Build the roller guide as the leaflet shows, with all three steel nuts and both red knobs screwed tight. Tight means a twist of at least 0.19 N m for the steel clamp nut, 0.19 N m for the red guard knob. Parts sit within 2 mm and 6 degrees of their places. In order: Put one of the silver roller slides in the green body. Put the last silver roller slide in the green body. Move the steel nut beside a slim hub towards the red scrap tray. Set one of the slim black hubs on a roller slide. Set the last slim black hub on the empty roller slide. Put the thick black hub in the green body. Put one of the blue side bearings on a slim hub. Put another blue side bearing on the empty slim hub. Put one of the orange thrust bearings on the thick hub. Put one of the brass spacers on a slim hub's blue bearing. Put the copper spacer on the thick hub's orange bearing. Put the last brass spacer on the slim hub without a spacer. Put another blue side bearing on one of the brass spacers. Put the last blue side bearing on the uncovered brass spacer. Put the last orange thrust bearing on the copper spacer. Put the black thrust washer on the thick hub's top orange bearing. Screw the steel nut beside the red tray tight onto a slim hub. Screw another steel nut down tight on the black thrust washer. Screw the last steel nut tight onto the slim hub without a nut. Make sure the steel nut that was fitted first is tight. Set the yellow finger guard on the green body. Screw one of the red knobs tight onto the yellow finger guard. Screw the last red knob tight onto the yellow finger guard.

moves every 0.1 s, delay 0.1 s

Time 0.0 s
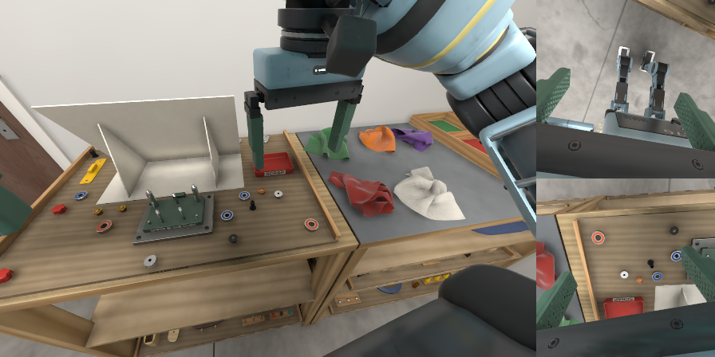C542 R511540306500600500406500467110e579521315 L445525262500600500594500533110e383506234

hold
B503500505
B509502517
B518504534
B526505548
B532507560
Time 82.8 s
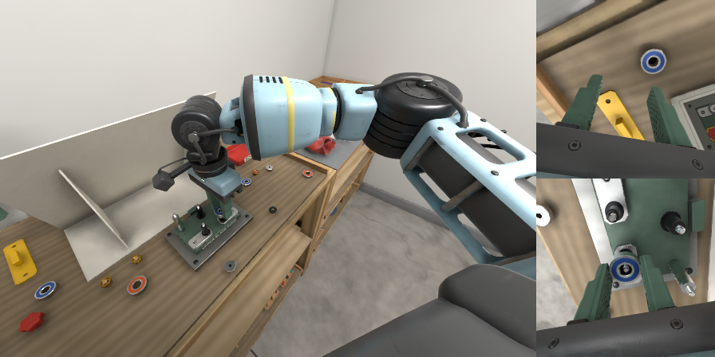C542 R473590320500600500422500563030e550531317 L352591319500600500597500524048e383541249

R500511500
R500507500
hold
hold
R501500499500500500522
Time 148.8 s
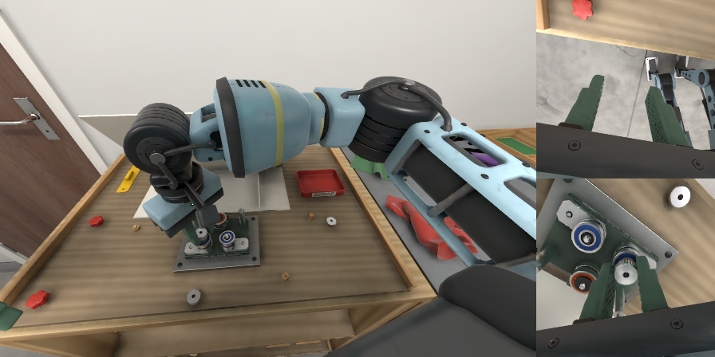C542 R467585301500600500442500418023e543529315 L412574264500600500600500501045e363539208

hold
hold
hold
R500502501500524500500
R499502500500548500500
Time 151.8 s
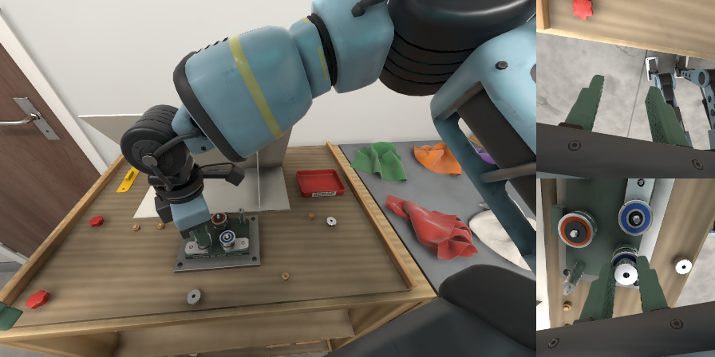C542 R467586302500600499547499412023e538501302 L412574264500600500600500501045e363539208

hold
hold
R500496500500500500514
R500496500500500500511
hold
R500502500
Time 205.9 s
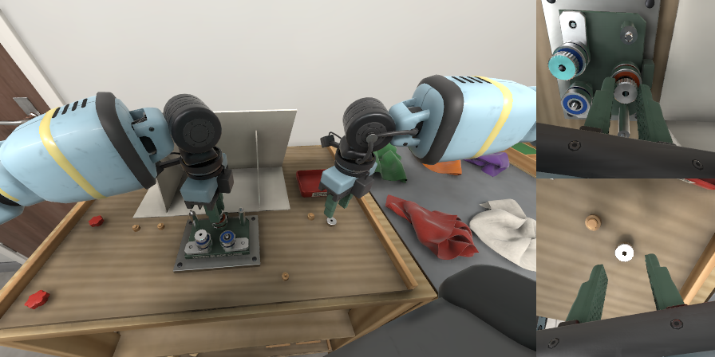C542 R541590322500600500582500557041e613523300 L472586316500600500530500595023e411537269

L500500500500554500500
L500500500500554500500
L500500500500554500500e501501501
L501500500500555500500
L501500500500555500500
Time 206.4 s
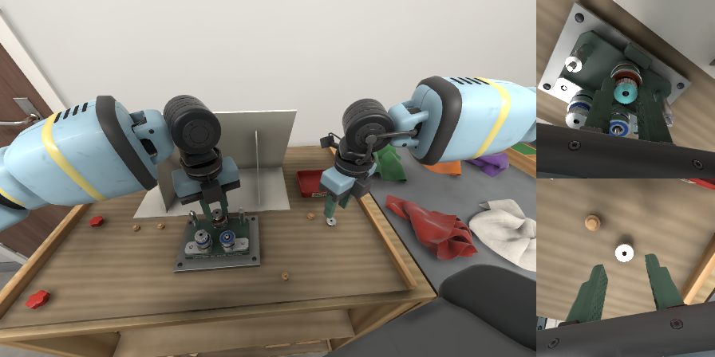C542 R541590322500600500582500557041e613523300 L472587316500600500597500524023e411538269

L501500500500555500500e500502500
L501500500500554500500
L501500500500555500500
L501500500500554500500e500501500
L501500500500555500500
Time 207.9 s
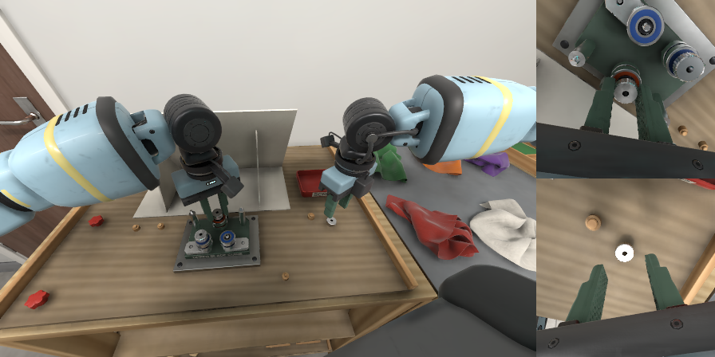C542 R541590322500600500582500557041e614523300 L472586316500600500413500450023e411540270

L501500499500500500500
hold
L501500499500500500514
L501500499500499500511
hold
hold
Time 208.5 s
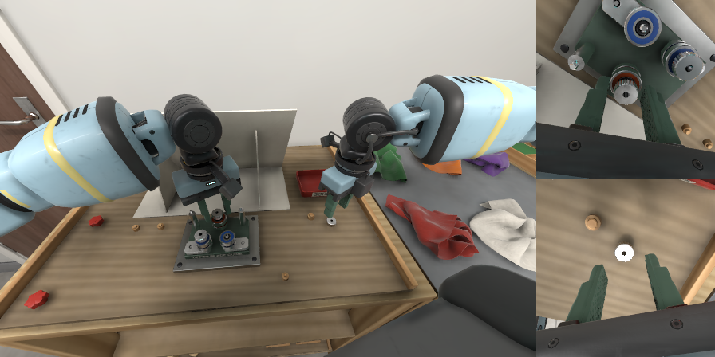C542 R541590322500600500582500557041e613523300 L472586316500600500413500450034e411540270

L500500501500496500500
L500500500500477500500
L500500500500457500500e499498499
L499500500500448500500
L499500500500446500500
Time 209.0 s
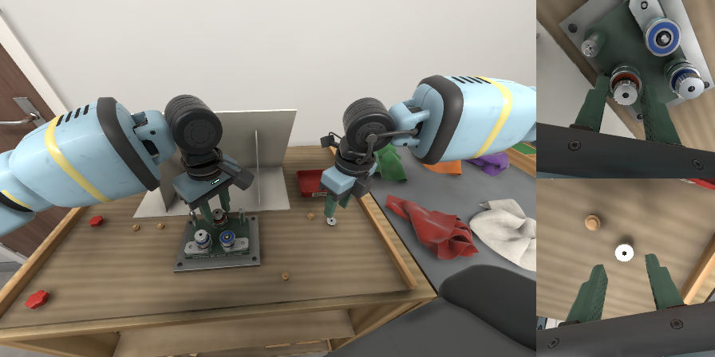C542 R541590322500600500582500557041e613523300 L472587316500600500451500413034e411540270

L499501500500445500500e500497500
L500500500500446500500
L500500500500445500500
L500500500500446499500
L500500500500446500500e500498500
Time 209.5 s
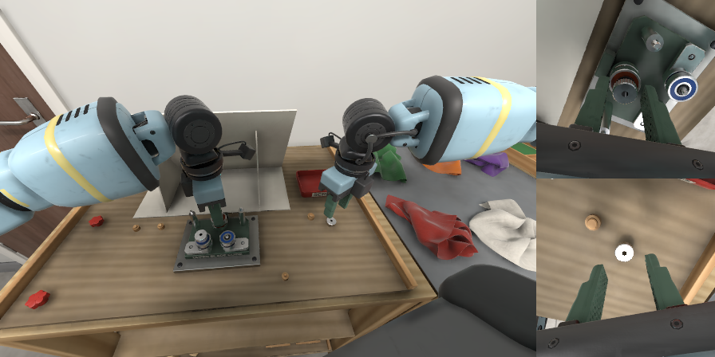C542 R541590322500600500582500557041e613523300 L472587316500600500550500413034e411540269

L500500500500446500500
L501500500500445500500e499496499
L501500500500445500500
L501500500500445500500
L500500500500446500500e500499500
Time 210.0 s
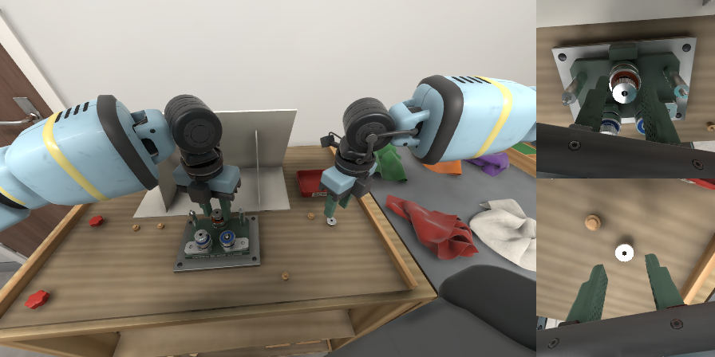C542 R541590322500600500582500557041e613523300 L472587316500600500600500498034e411538269

L500500500500446500500
L500500500500445500500e499496499
L500500500500445500500
L500500501500445500500
L500500500501446500500e499496499
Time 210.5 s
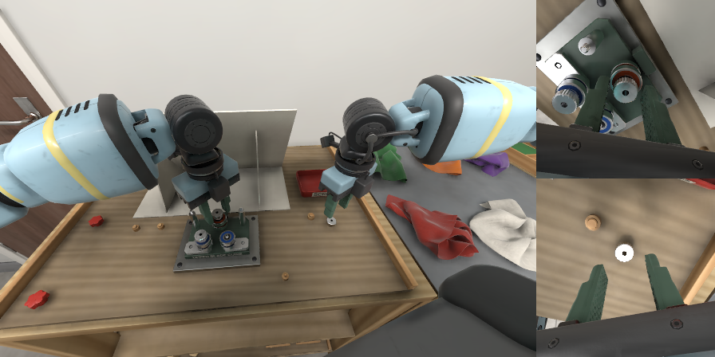C542 R541590322500600500582500557041e613523300 L472587316500600500553500585034e411537269

L500500500501446500500
L499499500500445499500
L499500500500450499500
L500500500500469500500
L501500500500489500500
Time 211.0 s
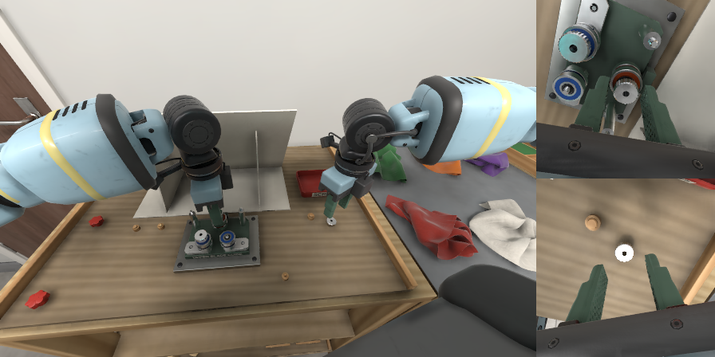C542 R541590322500600500582500557041e613523300 L472587316500600500468500595034e411537269

hold
L500500500500500500500
hold
L499500500500500500466
hold
L500500500
hold
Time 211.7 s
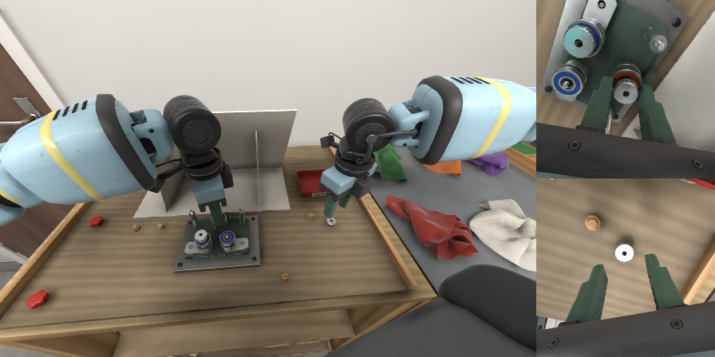C542 R541590322500600500582500557041e613523300 L472587316500600500466500594024e410537269

L501500500500504500500e501495500
L501500500500523500500
L501500500500543500500
L501500499500553500500
L501500499500555500500
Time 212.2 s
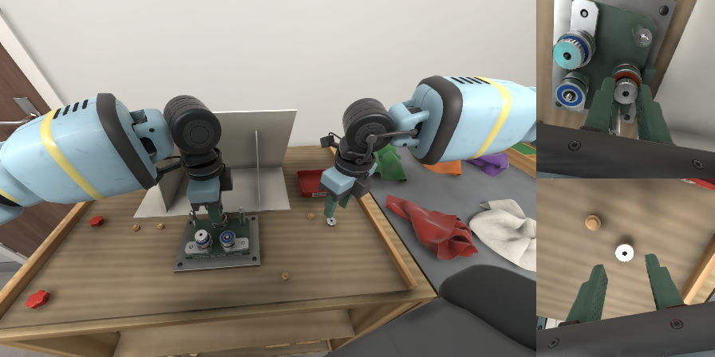C542 R541590322500600500582500557041e614523300 L472587316500600500509500600023e411537269

L501500499500555500500e500500500
L501500499500555500500
L501500499500554500500
L501500500500555500500
L501500500500556500500e500501500
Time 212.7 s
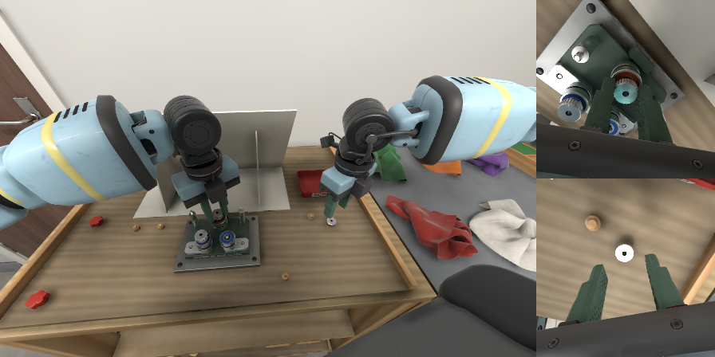C542 R541590322500600500582500557041e613523300 L472587316500600500590500543023e411539269

L501500500500555500500
L501500500500554500500
L501500500500554500500e500501500
L501499500500555500500
L501499499500555500500
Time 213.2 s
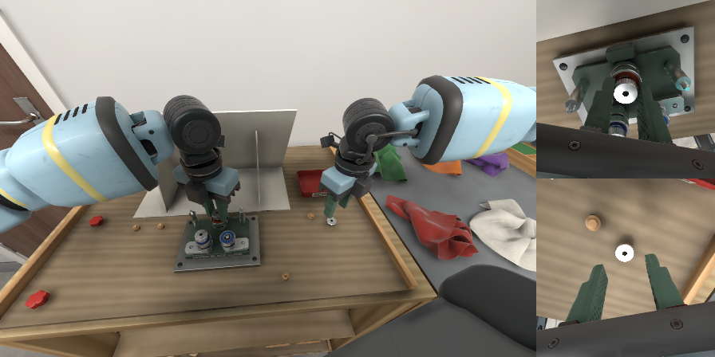C542 R541590322500600500582500557041e614523300 L472587316500600500584500445023e411539269

L501499499500555500500e500501500
L501499499500555500500
L501499500500555500500
L501499500500554500500e502499501
L501499500500554500500
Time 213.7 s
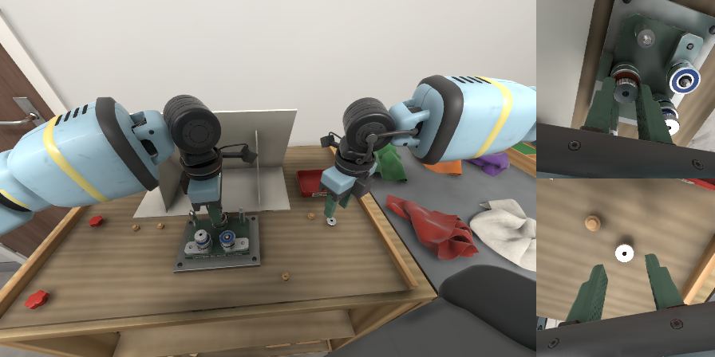C542 R541590322500600500582500557041e614523300 L472587316500600500495500400023e411540269

L501500500500555500500
L501500500500554500500e500500500
L501500500500551500500
L501500500500532500500
L501500500500512500500
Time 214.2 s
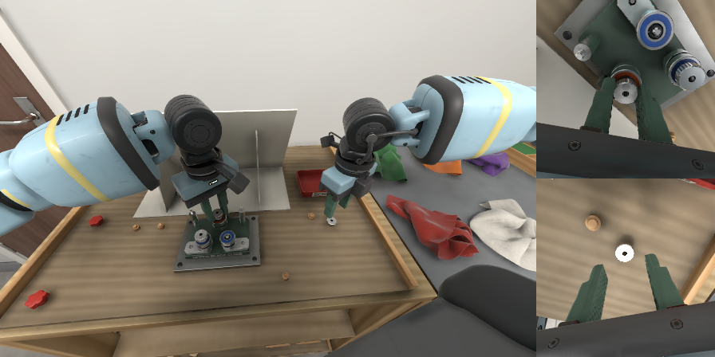C542 R541590322500600500582500557041e614523300 L472587316500600500415500447023e411540270

hold
hold
L501500500500499500515
L501500500500499500511
hold
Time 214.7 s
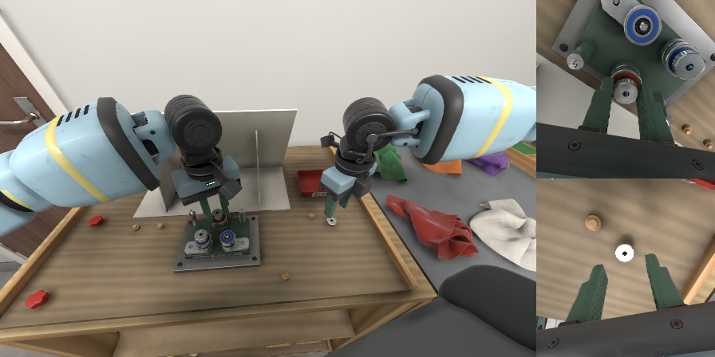C542 R541590322500600500582500557041e614523300 L472587316500600500413500451038e411540270

hold
L499500500500496500500
L500500500500477500500
L500500500500457500500e499497499
L500500500500448500500
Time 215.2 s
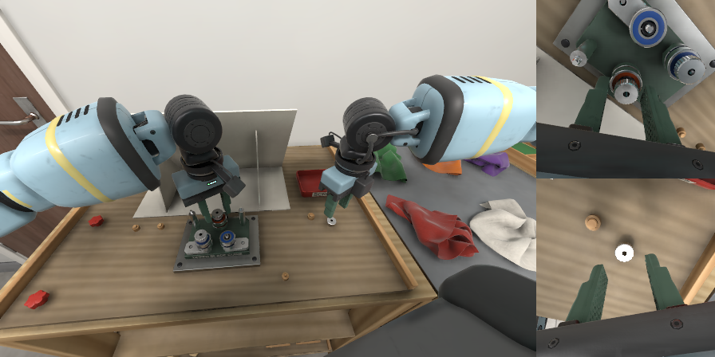C542 R541590322500600500582500557041e613523300 L472587316500600500427500431034e411540270

L500500500500446500500
L500501500500445500500
L500500500500446500500e500497500
L500500500500446500500
L500499500500446500500
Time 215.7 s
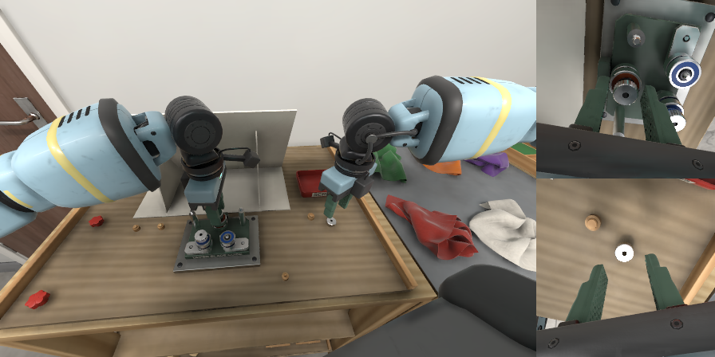C542 R541590322500600500582500557041e613523300 L472587316500600500520500402034e411540270

L500499500500445500500e500498500
L500500500500446500500
L500500500500445500500
L500500500500445500500e499497499
L500500500500445500500
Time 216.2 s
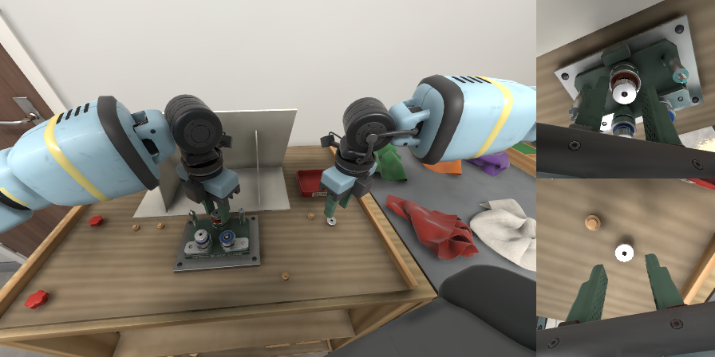C542 R541590322500600500582500557041e613523300 L472587316500600500595500468034e411539269

L499499500500446500500
L500500500500446500500e500498500
L500500500500446500500
L500500499500445500500
L500500500500445500500e499496499
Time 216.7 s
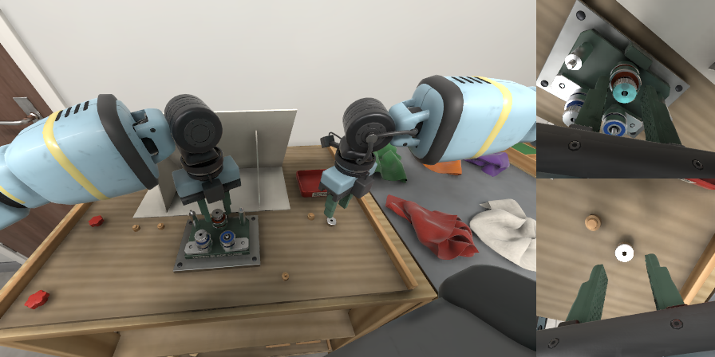C542 R541590322500600500582500557041e613523300 L472587316500600500577500564034e411538269

L500500500500446500500
L500500500501445500500
L500500500501446500500e499496499
L500500500500450500500
L500499500500468500500
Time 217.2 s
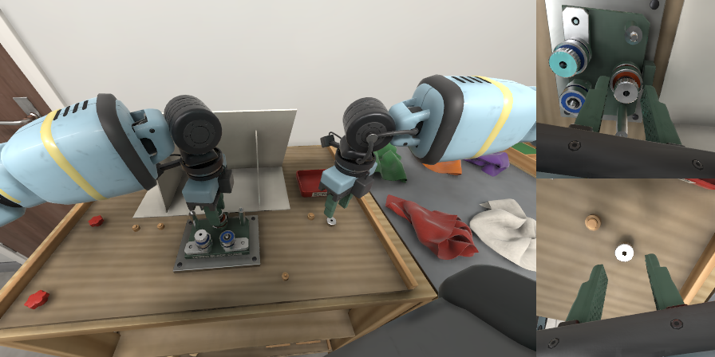C542 R541590322500600500582500557041e613523300 L472587316500600500485499599034e411536269

hold
hold
L500500500500500500500
hold
L500500500500500500466
hold
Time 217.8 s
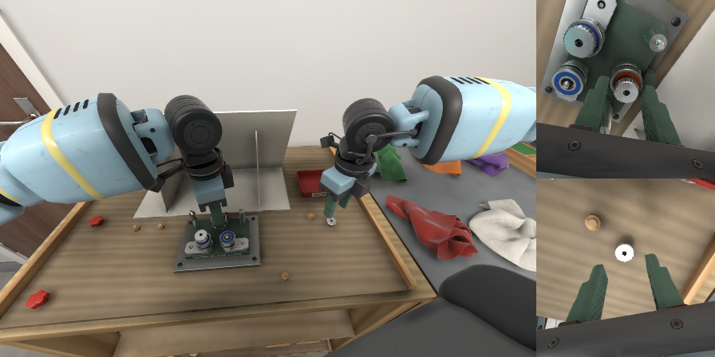C542 R541590322500600500582500557041e613523300 L472587316500600500467500594031e411536269

hold
hold
R500501500 L500500499500504500500
R500510499 L500500499500524500500
R500519498 L500500499500546500500
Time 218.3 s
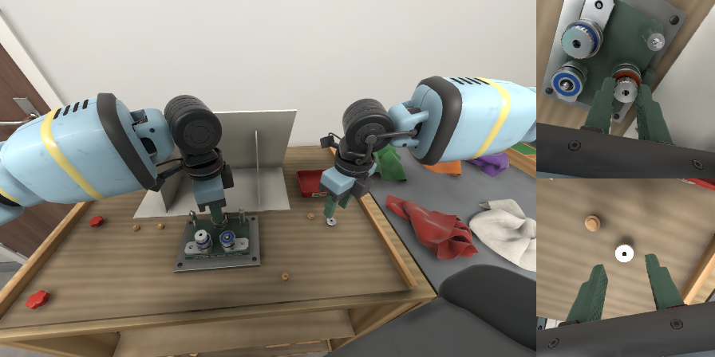C542 R540592322500600500582500557041e613524300 L472587316500600501482499598023e411537269

R500523499 L500500499500555500500e501502501
R500522499 L500500499500558500500
R500516500 L500500500500557500500
R500510500 L500501500500557500500e501501501
R500505500 L500501500500557500500
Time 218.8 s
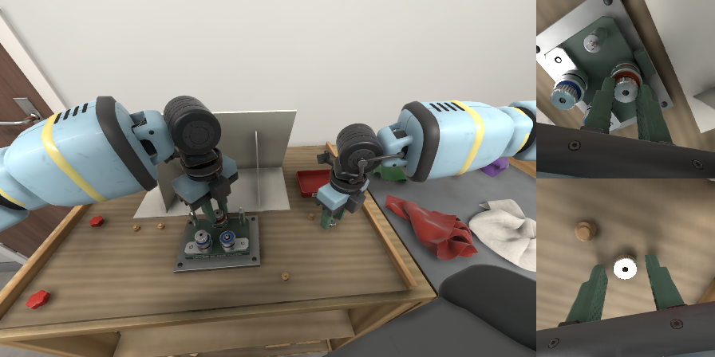C542 R540602322500600500582500557041e612528302 L472587316500600500577499564023e411538269

L500500500500558500500
L500500500500557501500e500502500
L500500500500557501500
L500500500500558500500e500500500
L500500500500558500500
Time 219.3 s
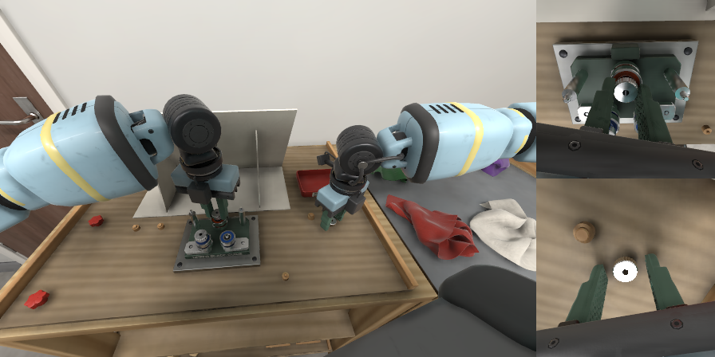C542 R541602322500600500582500557041e613528302 L472587316500600500593500462023e410539269

L500500500500558500500
L501500500500558500500e500501500
L501500500500557500500
L501500500500558500500
L500500500500559500500e500501500
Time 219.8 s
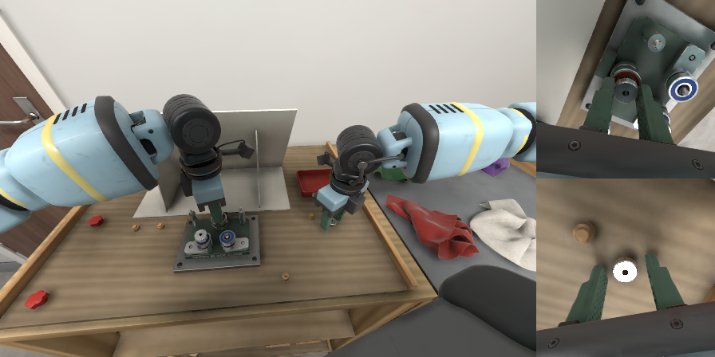C542 R541602322500600500582500557041e613528302 L472587316500600500511500401024e411540269

L500500500500558500500
L500500500500558500500
L500500500500554500500e500500500
L500500500500534500500
hold
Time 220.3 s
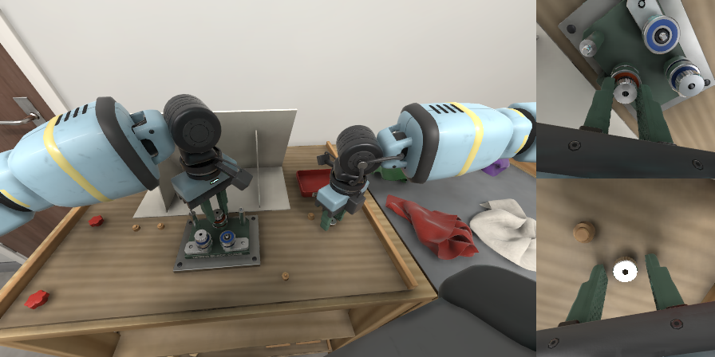C542 R541602322500600500582500557041e613528302 L472587316500600500426500432023e411540269

L500500500500502500500
hold
R500500500500500500460 L500500500500501500515
L500500500500500500511
hold
hold
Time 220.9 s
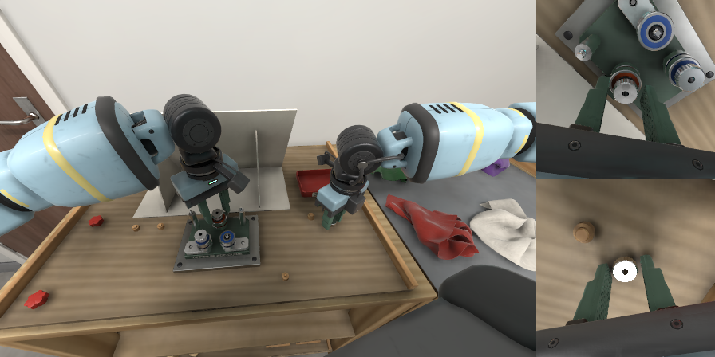C542 R541602322500600500582500557023e613528302 L472586316500600500425500434034e411540269

R500498500 L500499500
R500488500 L500490500
R497477500500498500500e498488498 L499479499500498500500
R486470497500487500500 L491476496499488499500
R474469493500475500500 L480480494497476496500
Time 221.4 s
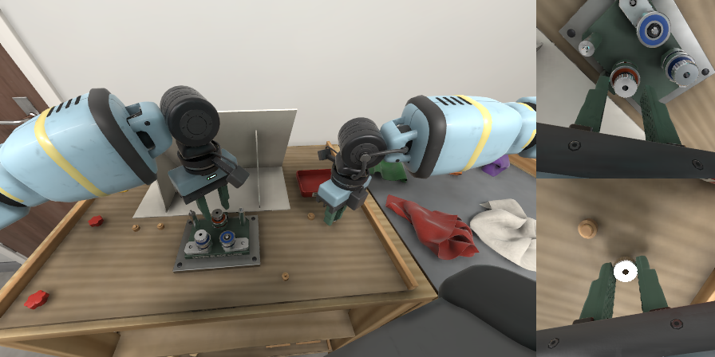C542 R539595322500600500580500560023e611524302 L471581316500600500427500431034e410537269

R463475489499468500500 L472488495496469494500
R458482488499465500500 L468494496496467492500e470502483
R459487488500464500500e463487515 L465499499496467490500e466506480
R460488487500463500500e463489512 L461501502496467489500e466510474
R461489487500463500500e464492511 L457504506498467488500e465513472
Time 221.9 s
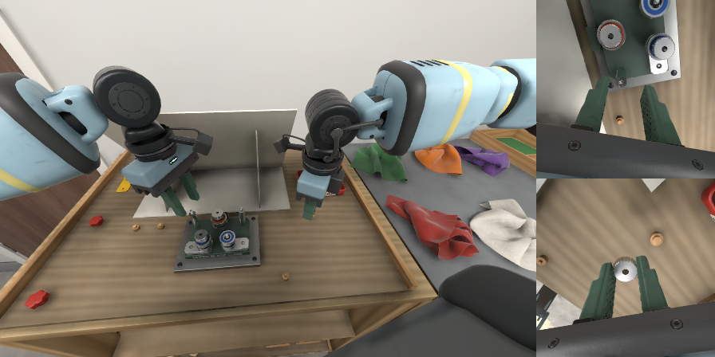C542 R519584316501600500529500596023e593517309 L455576314516599497479501402034e393539258

R462490488500464501500e465494509 L454506510500468487500e467514471
R462488489500464501500 L453507514501467488500e470514469
R462487488500464500500 L454507517503467489500e475512471
R461487487499464500500 L452509523504467491500e481512476
R459487487499464500500 L450509529504467492500e487508482
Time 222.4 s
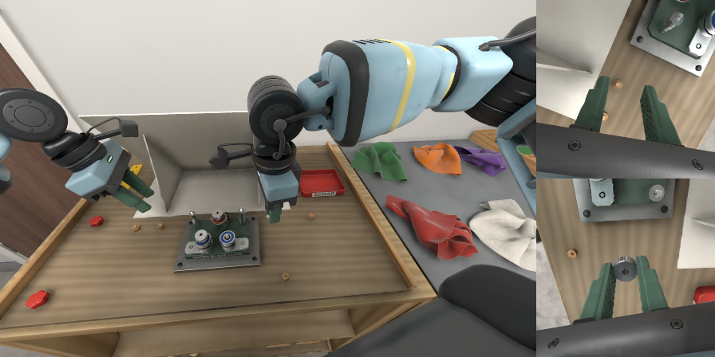C542 R498578309501600500461500592023e572514313 L429580321535592516541500409034e378546243

R459489488500466500500 L451507535504469494500
R461492489500470501500 L453504539504470497500
R474503493500479501500 L453504543504471498500
R488512497500488501500 L453504547504471498500
R497512500500495500500 L458504548504469499500e517496522
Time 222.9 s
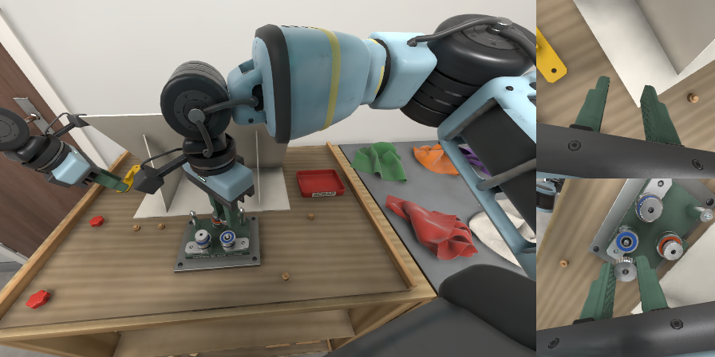C542 R480575304500600500420500560023e556516314 L403583342527587541584499446034e380548245

L465503547503467500500e523492527
L476501544501466501500e532492532
L487502540500467501500e539491536
L496508529500476501500
L499512517500485501500
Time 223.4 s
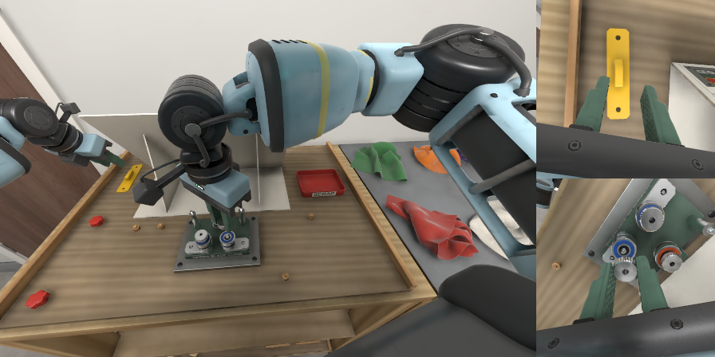C542 R479577303501600500419501558023e555517314 L388585364499586551600499503034e396544261

L500510508499492501500
hold
hold
hold
hold
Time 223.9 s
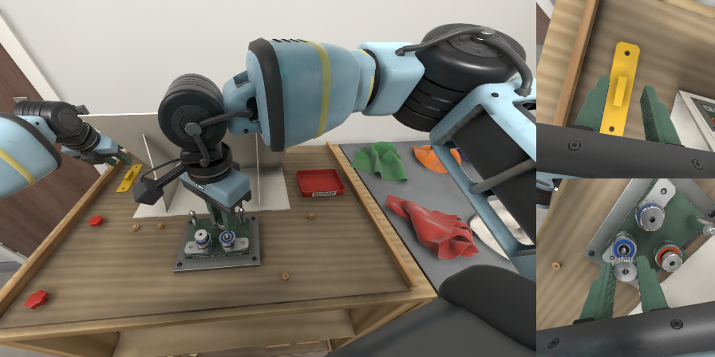C542 R479577303500600500419501558023e555517314 L388588367494587549599500513034e400545264

hold
R500504499
R500507498
R500510498
R500511498
R500512498
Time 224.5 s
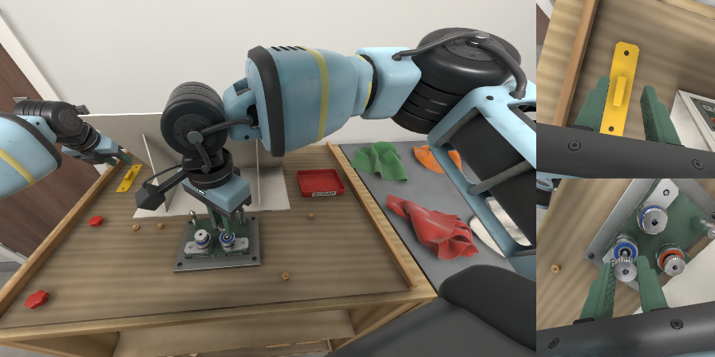C542 R479580303501600500419501558023e555518315 L388588367493587549599500513034e400545264

R500511500
R500509501e499500500
R500506500
R500503500
R500502500
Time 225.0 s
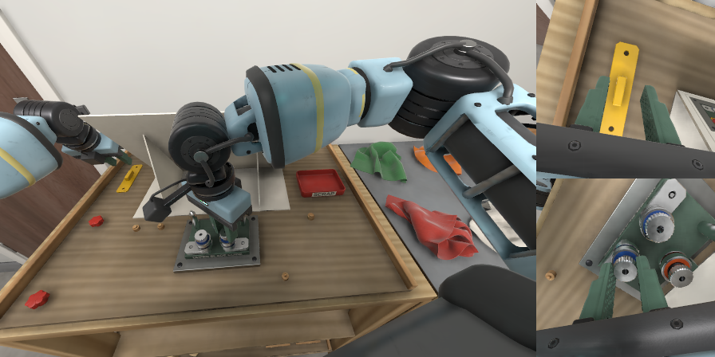C542 R479585303500600500419500558023e554520315 L388588368493587549599500513034e400545264

hold
hold
R500502500500522500500
R500502499500545500500
R500502499500553500500
R500502499500553500500e499489496
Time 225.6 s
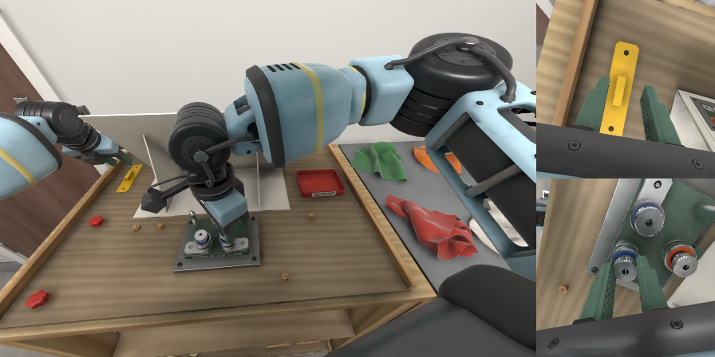C542 R479585303500600500450500587023e554518314 L388589368493587549599500513034e400545264

R500502499500553500500
R500502499500554500500
R500502500500554500500e498488495
R500502500500554500500
R499502500500554500500
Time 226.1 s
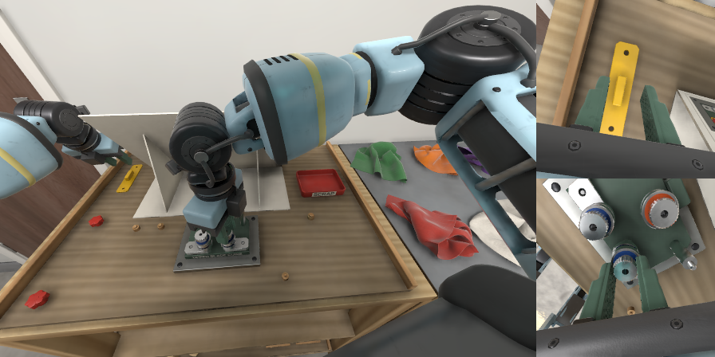C542 R479585303500600500546500589023e554511312 L388588368493587549599500513034e400545264

R499502500500554500500e495487493
R499502500500554500500
R498502500500555500500
R499502500500554500500e493485491
R499502500500554500500
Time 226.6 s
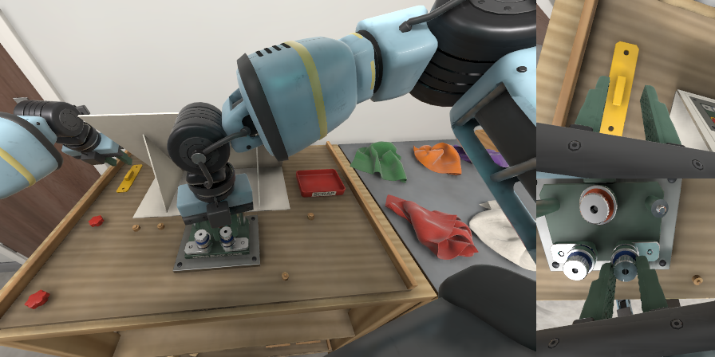C542 R479585302500600500600500509023e551503308 L388588368493587549599500513034e400545264

R499502500500554500500
R499502500500554500500
R499500501500554500500
R499498501500550500500e493483486
R499497501500531500500
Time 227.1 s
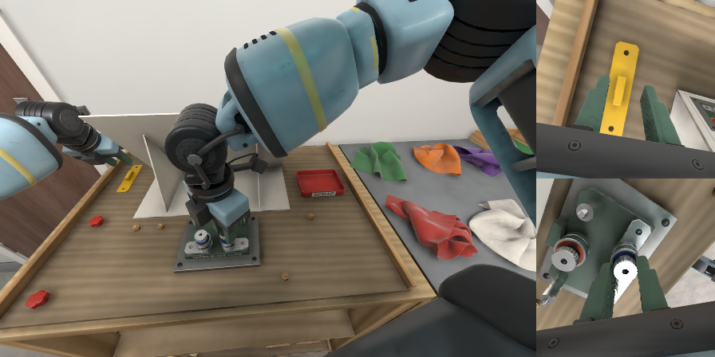C542 R479585303500600500561500420023e548495302 L388589368493587549599500513034e400545264

R499497501500511500500
hold
hold
R499497501500500501515
R499497501500500501511
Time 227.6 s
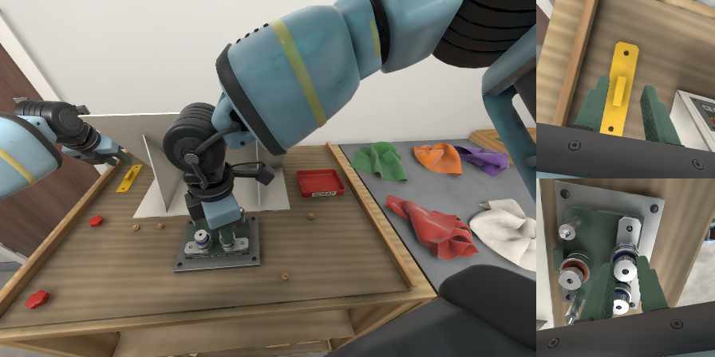C542 R479585302500600500545500411023e547494301 L388588368493587549599500513034e400545264

hold
hold
R501501499500496499500
R501501499500476499500e507516513
R500501499500454500500
